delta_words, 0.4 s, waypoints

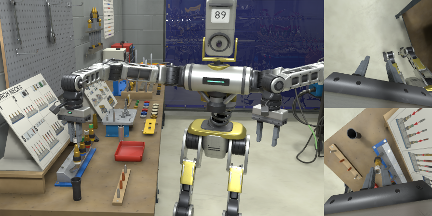R -313 447 1084, 0 100 0, -95 0 33, 18. L 380 436 1054, 0 100 0, -72 0 69, 47. Base. Camera 618, 0 29 96, 100 -1 0

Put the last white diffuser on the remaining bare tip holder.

R down 16 near 1 close 8 L right 0 B500500500
